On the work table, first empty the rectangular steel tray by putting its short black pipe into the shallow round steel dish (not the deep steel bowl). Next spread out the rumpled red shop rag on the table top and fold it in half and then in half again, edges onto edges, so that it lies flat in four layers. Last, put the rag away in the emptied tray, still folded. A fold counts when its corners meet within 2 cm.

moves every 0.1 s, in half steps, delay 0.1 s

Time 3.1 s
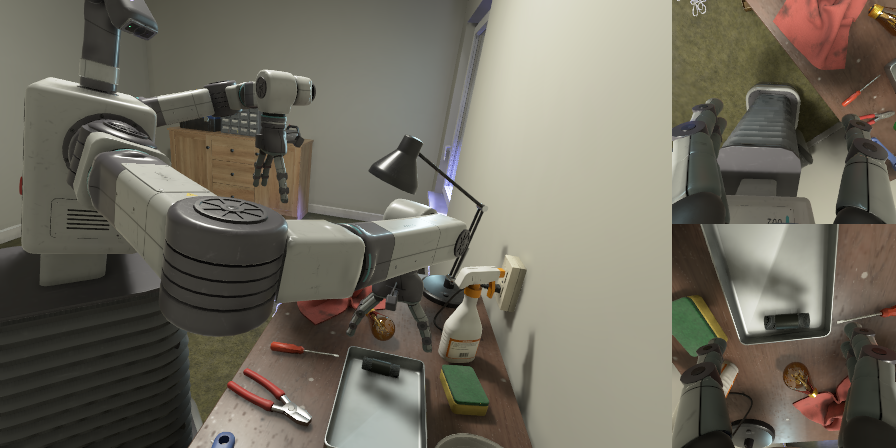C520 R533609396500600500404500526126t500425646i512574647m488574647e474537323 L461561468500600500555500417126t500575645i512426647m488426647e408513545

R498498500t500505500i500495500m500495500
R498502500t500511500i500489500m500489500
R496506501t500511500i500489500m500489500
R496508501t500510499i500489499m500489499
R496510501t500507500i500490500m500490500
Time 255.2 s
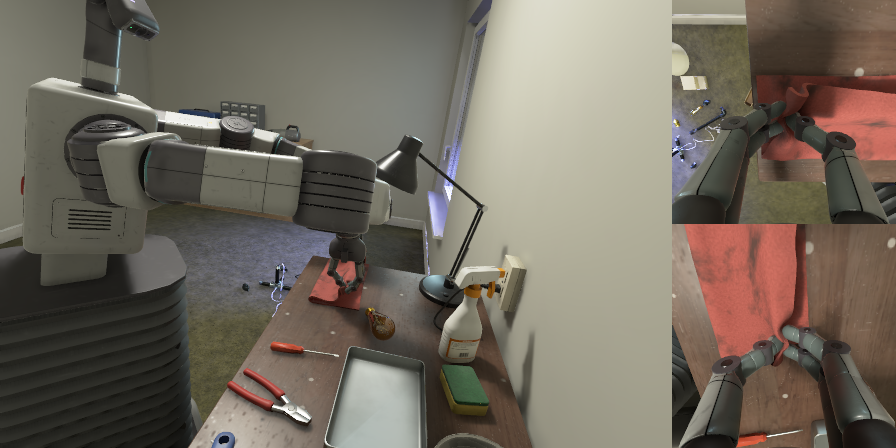C520 R515619459510599514597494478000t500491645i512506647m488506647e497530362 L522619512517599497475501403000t500509645i512495647m488494647e421539527

R510516500493500505500 L504518499
R510520500490500508500 L506522499
R506518499491500507500 L502520498
R502510500493500505500 L500510498
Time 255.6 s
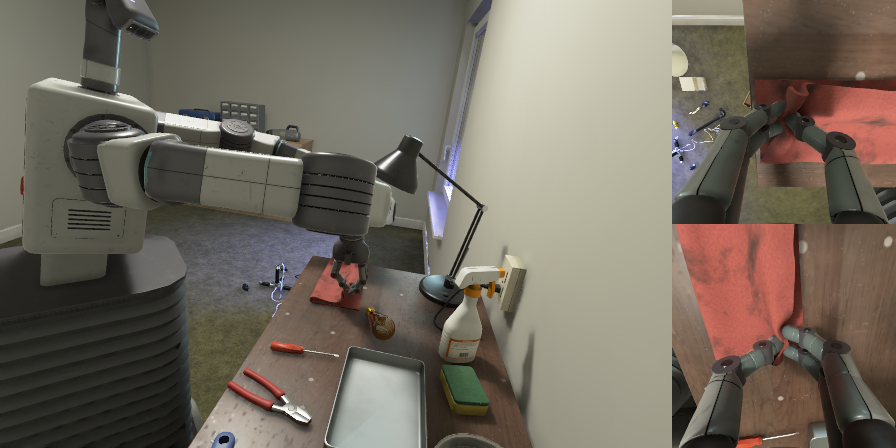C520 R517622458507599510598496478000t500491645i512506647m488506647e498532365 L524623511516599497476501403000t500509646i512495647m488494647e423543523

R498504500 L496504499
hold
hold
hold
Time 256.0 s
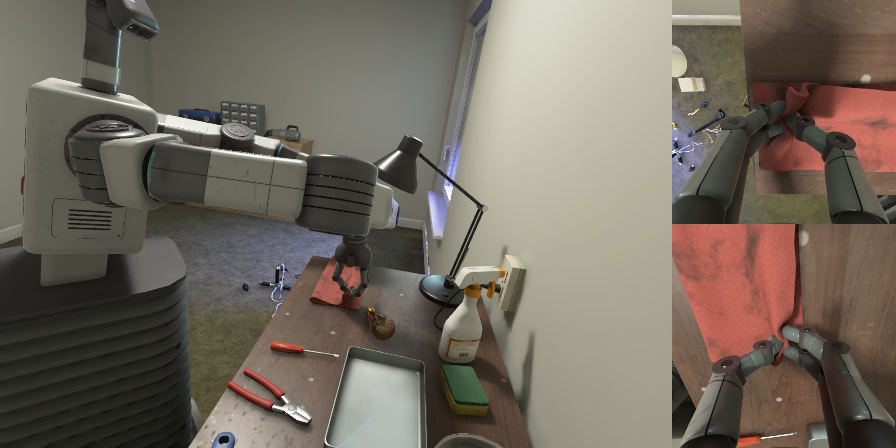C520 R518624458505600508598497478000t500491645i512506647m488506647e499532366 L525624511517599497475501403000t500509646i512495647m488494647e423544522

hold
Rt500527484i500477488m500478488 Lt500472483i500524487m500522488
Rt500515491i500488493m500490493 Lt500484490i500512492m500511493
Rt500497498i500506498m500507498 Lt500503498i500493498m500493498
Rt500486500i500516499m500516499 Lt500514500i500482499m500484500
Rt500484501i500517500m500517500 Lt500516501i500481500m500483500
Rt500485502i500514501m500514501 Lm500486501
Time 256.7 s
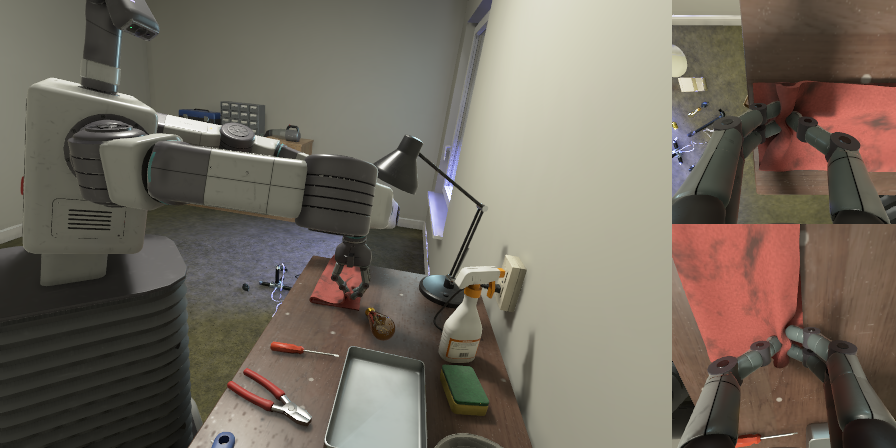C520 R518624458505600508598497478014t500484644i512515646m488515646e499532366 L525624511517599497475501403014t500517645i512486646m488485646e423544522

Rt500494501i500505501m500506501 Lt500505500i500494500m500495500
Rt500499500m500501500 Li500499500
Rt500502500i500499500m500499500 Lt500499500
hold
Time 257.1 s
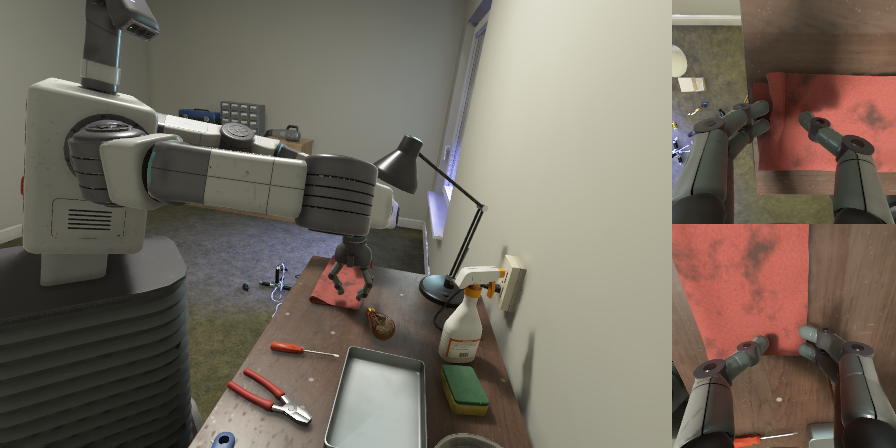C520 R518624458505600508598497478031t500476646i512524647m488524646e499532366 L525624511517599497475501403031t500524645i512476646m488476646e423544522

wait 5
R496496499 L492492501
R494494499 L489488504500500502500
R490490498 L485482507499500504500
R488490498500500498500 L481480507
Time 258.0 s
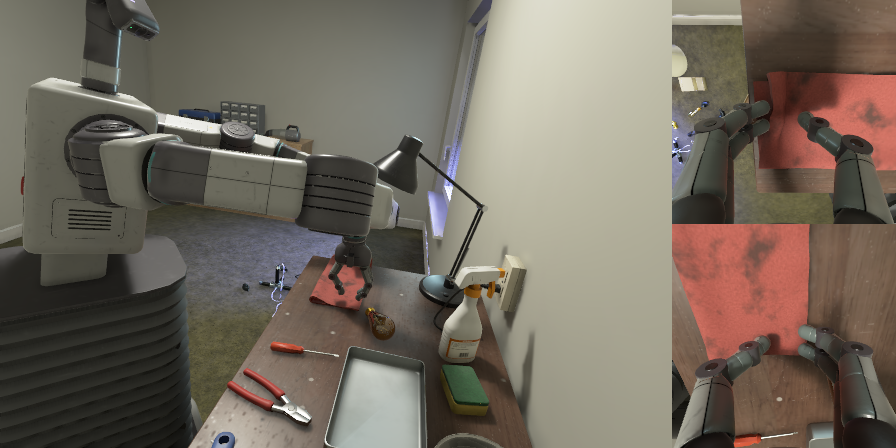C520 R517623458505600508598497478030t500476646i512523647m488523646e498532366 L524623512516599497476501403030t500524645i512477646m488476646e423543523

R488490498 L483482507500500502500
R490492498502500498500 L487486506500500502500
hold
L494496501
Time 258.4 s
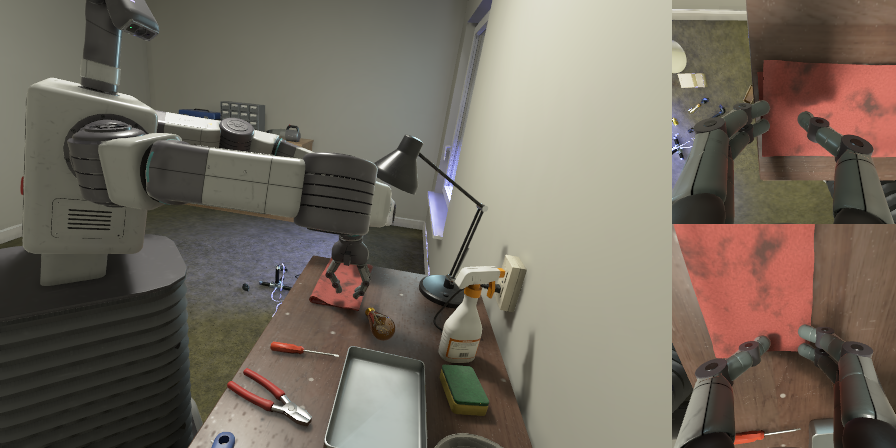C520 R516622458506599509598496478030t500476646i512523647m488523646e498532365 L522620513514599497475500403030t500524645i512477646m488476646e422541526

hold
hold
R494496497498514502500 L489496494500500502500
R491494494497530504500 L482496485501498504500
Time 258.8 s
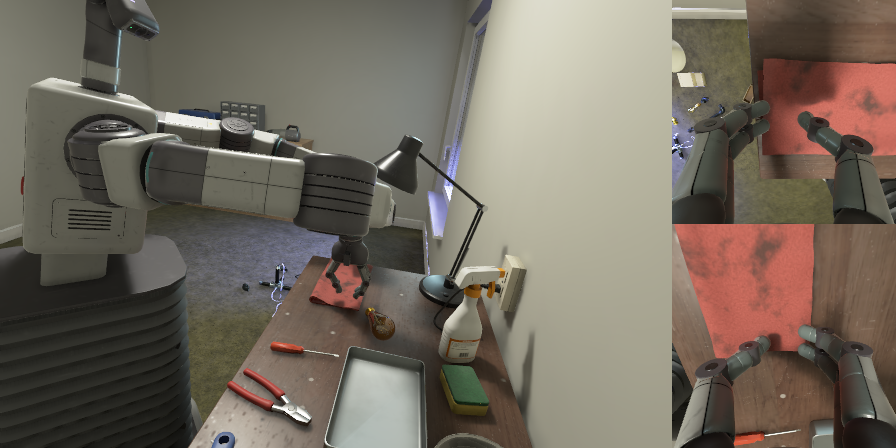C520 R516622458506599509597496477030t500476646i512523647m488523646e498532365 L521620513514599497475500403030t500524645i512477646m488476646e422540527

R485490491497548506500 L474494475501498504500
R482490487495562507500e501492506 L469494470501498506500
R480490484494570509500e501492506 L465494468501496508500
R482488487495572507500 L466494464503496509500
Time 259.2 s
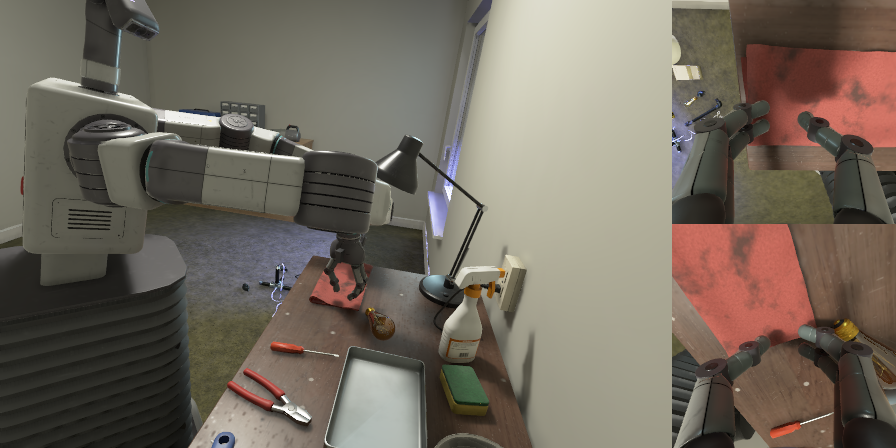C520 R513621455504600504583499444030t500476646i512523647m488523646e498531365 L516620508509600498477500403030t500524645i512477646m488476646e421538528

R484490485495574507500 L465498466503498507500
R486492487497572506500 L469500466501498506500e503490492
R488494488497570504500 L473504469501498506500
R490492488500570500500 L475504467501500506500
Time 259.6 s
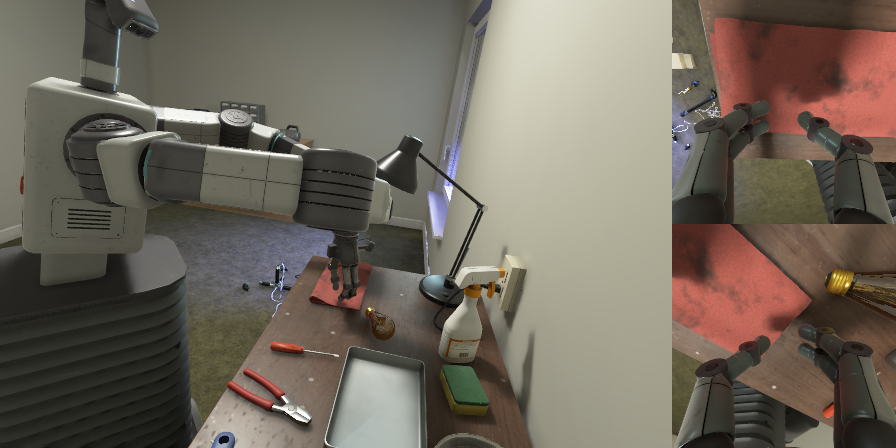C520 R510620452500600501543501410030t500476646i512523647m488523646e498530364 L510620501505600499479500402030t500524645i512477646m488476646e421535529

R492492490500572500500 L475506469
R492494490500570500500e499496496 L476506472499500504500
R491494492500558500500e500494500 L482510477
R495494495500544500500 L485514481501500504500
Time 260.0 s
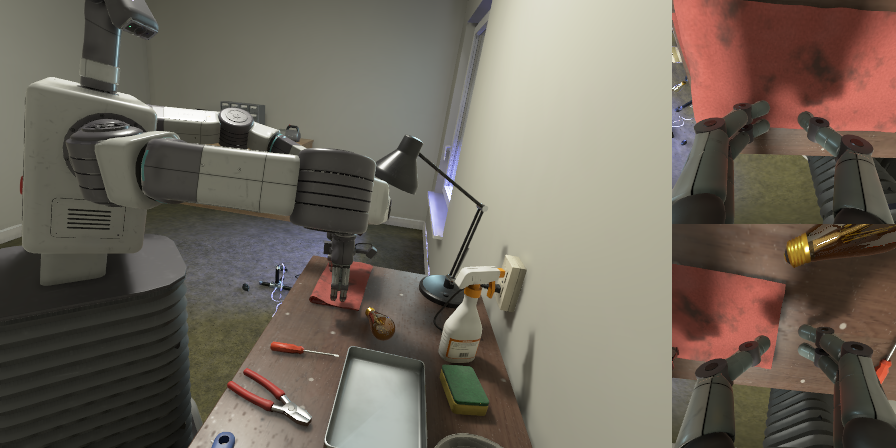C520 R509619450500600500494500400030t500476646i512523647m488523646e497530362 L506622494501600500479500402030t500524645i512477646m488476646e421534528

R496496497500524500500 L490518490
L494520497500500500500
L494514501
hold
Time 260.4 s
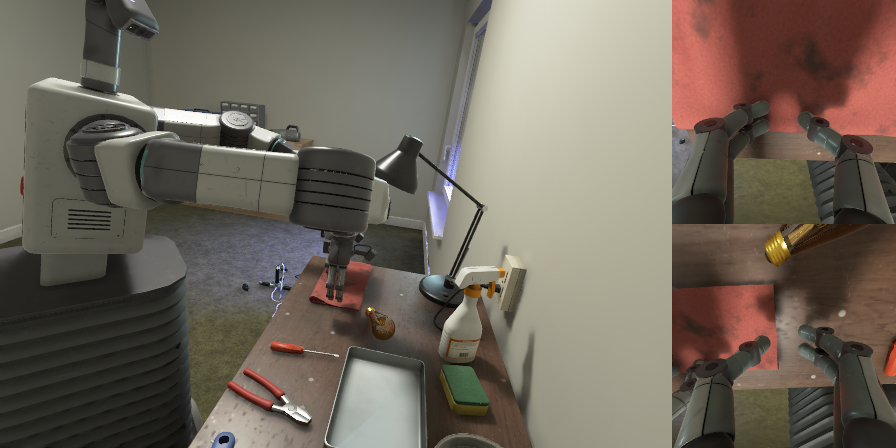C520 R508619449500600501479501402030t500476646i512523647m488523646e497529361 L505627492500600500479500402030t500524645i512477646m488476646e422536526

L489498502
L487496502
L487496502
L491496503
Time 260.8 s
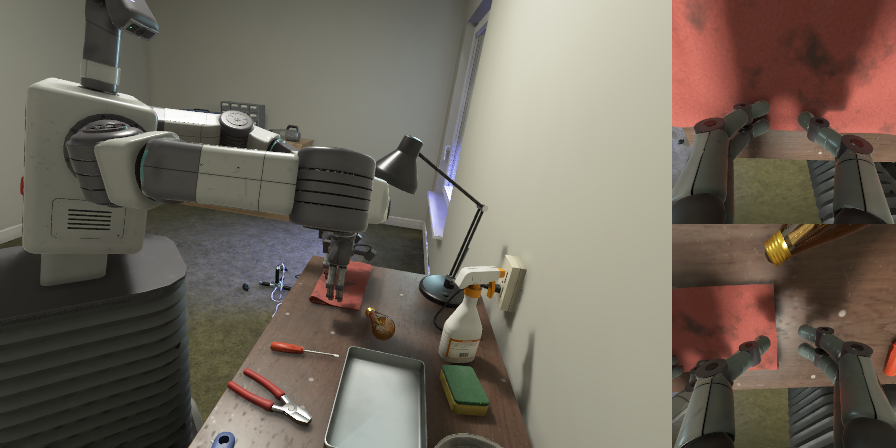C520 R508619449500600501479501402030t500476646i512523647m488523646e497529361 L503627492500600500479500402030t500524645i512477646m488476646e421536528

hold
hold
L496498499
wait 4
L498498502
hold
hold
L498496500
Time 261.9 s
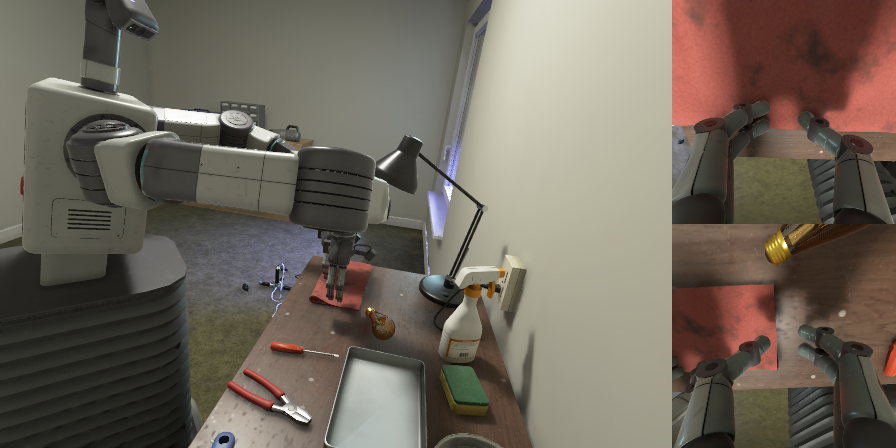C520 R508619449500600501479501402030t500476646i512523647m488523646e497529361 L503627493500600500479500402030t500524645i512477646m488477646e421536528

hold
R496494497 L498494500
R491492492 L498490502
R485488483 L501482506
R476484474 L504476511
R468480464 L512476522500500498500
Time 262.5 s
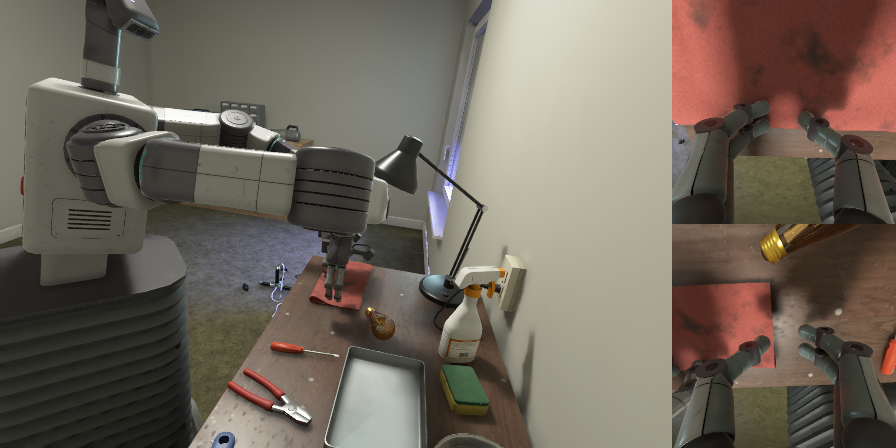C520 R507618448500600501479501402030t500476646i512523647m488523646e496529359 L503626493500600500479500402030t500524645i512477646m488477646e421535528

R461478455 L524480539499500496500
R458476450 L533486554499500494500
R454474449 L540492564499500494500
R454474449 L539496566499500494500
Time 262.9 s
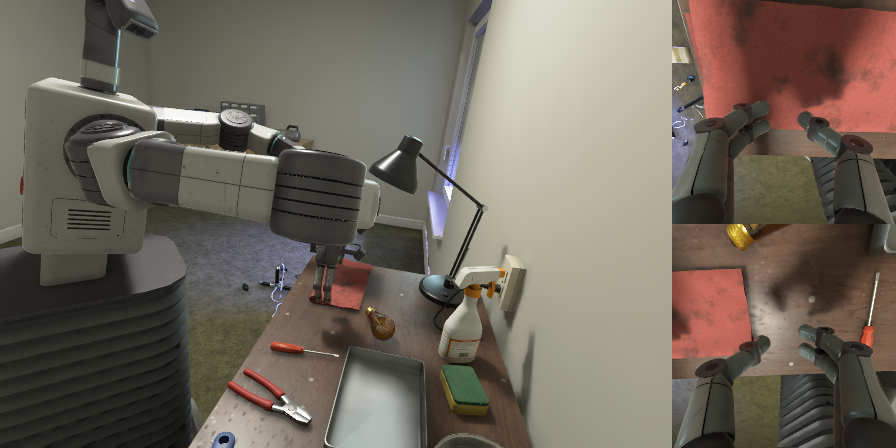C520 R499613437501600501479501402030t500476646i512523647m488523646e491529345 L509622502503600500479500402030t500524645i512477646m488477646e421536529

R456476450 L539496566499500494500
R463480457498500500500 L535496557499500494500
R473484471 L522496538499500494500
R482488485 L512496522
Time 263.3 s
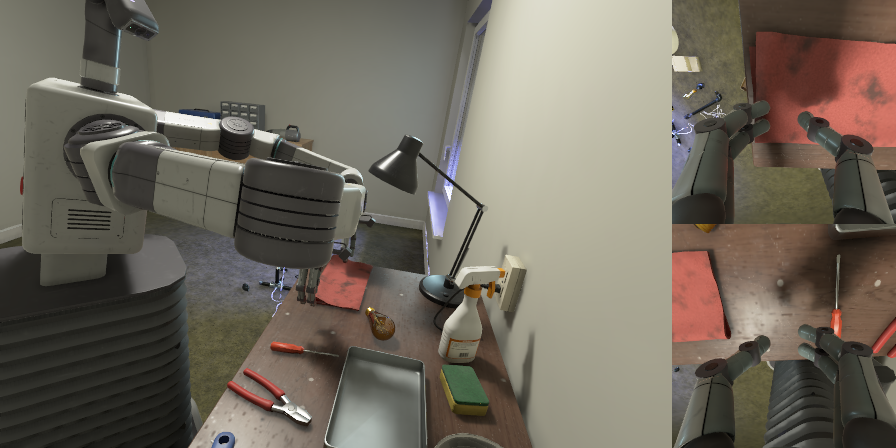C520 R491609428501600501479501402030t500476646i512523647m488523646e485530336 L518622514506600498479500402030t500524645i512477646m488477646e422542525

R491494494
L498496502
hold
hold
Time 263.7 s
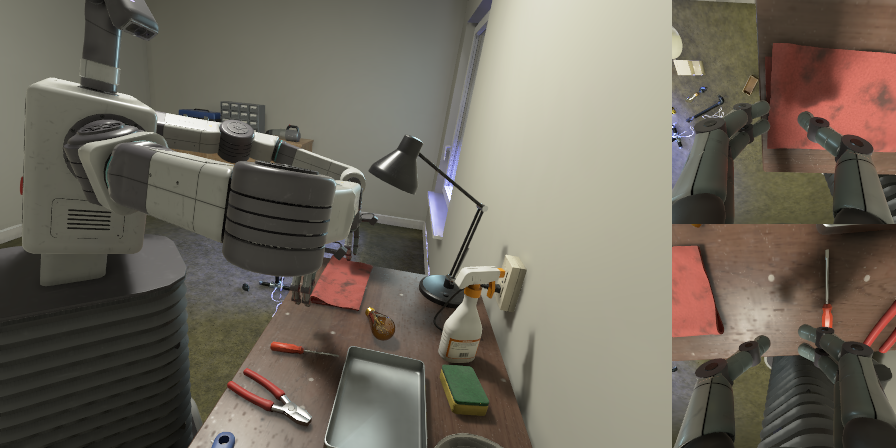C520 R490609426501600500479500402030t500476646i512523647m488523646e484530335 L519622516508600498479500402030t500524645i512477646m488477646e422542524

hold
hold
L494496501
hold
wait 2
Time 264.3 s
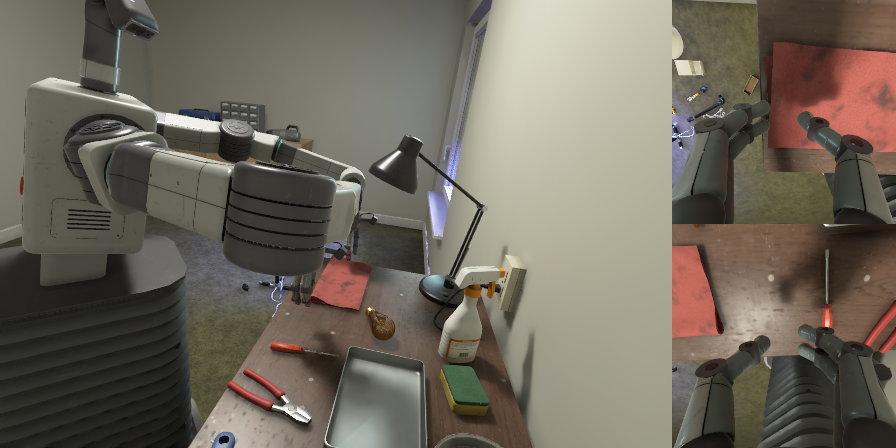C520 R490609427501600500479500402030t500476646i512523647m488523646e484530335 L519622517508600498479500402030t500524645i512477646m488477646e422542525

L494502499500500502500
L494508499
L494516499502500502500
L496520499502500502500
L496522499
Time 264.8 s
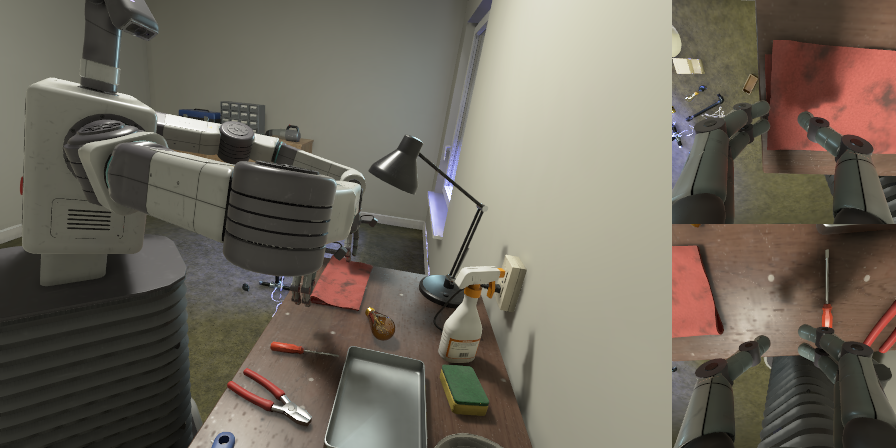C520 R490609426501600500479500402030t500476646i512523647m488523646e484530335 L519624517506600499479500402030t500524645i512477646m488477646e423544523

L494518499
L494514499500500500500
L494506501
L494502501
